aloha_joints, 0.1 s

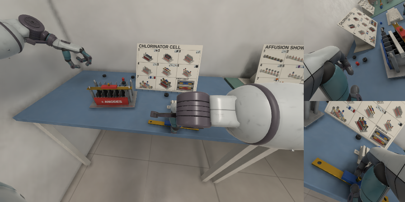R joints 128 32 -97 135 50 -87 95, 573 44 3, 0 0 -100, 98 18 0, 8, tips 24 37 133, 27 75 135, 9 56 79. L joints 5 98 35 76 134 -69 -60, 689 672 155, 11 -10 -99, -70 70 -14, 18, tips 25 -32 134, 25 -85 135, 9 -55 92. Torso joints 274. Camera 259 31 411, 71 28 -65, 37 -93 0
[0.079, 1.711, 0.615, 1.325, 2.336, -1.203, -1.052, 0.15, 0.025, -0.032, 0.134, 0.025, -0.085, 0.135, 0.009, -0.055, 0.092, 2.230, 0.559, -1.688, 2.348, 0.867, -1.521, 1.660, 0.06, 0.024, 0.037, 0.133, 0.027, 0.075, 0.135, 0.009, 0.056, 0.079, 0.274]

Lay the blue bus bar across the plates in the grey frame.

[0.080, 1.710, 0.615, 1.325, 2.335, -1.203, -1.052, 0.15, 0.025, -0.032, 0.134, 0.025, -0.086, 0.135, 0.009, -0.055, 0.093, 2.242, 0.560, -1.671, 2.350, 0.891, -1.528, 1.653, 0.00, 0.024, 0.043, 0.130, 0.028, 0.069, 0.133, 0.009, 0.055, 0.080, 0.274]
